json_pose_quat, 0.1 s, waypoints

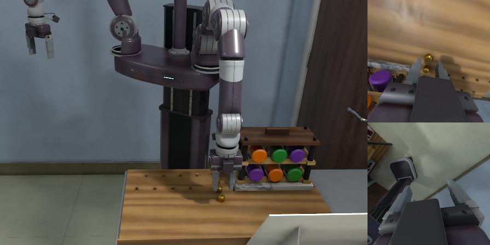R 214 -512 317, 0 0 -100, 0 -100 0, 94. L 374 397 71, 0 0 -100, 52 -85 0, 40. Base. Camera 1273 692 752, -80 -40 -44, -46 89 4
{"right": {"position": [0.214, -0.512, 0.317], "rotation": [0.001, -1.000, 0.000, 0.001], "gripper": 0.094}, "left": {"position": [0.374, 0.397, 0.071], "rotation": [0.001, -0.963, -0.271, 0.002], "gripper": 0.040}, "base": [0.000, 0.000, 0.000]}

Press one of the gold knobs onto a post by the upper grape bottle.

{"left": {"position": [0.374, 0.396, 0.071], "rotation": [0.002, -0.962, -0.271, 0.001]}, "base": [0.000, 0.000, -0.001]}
